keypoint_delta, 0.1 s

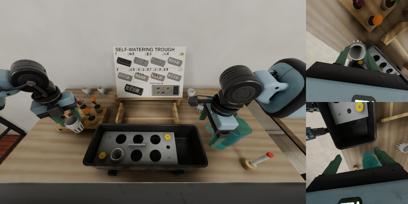R 203 368 215, 0 100 0, 0 0 100, 99. L -334 375 262, 0 100 0, 87 0 49, 49. Base. Head 0 46. Camera 1410, 0 72 70, 100 0 0

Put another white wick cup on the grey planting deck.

R500500500 L546502497495500492509500508 B500500500
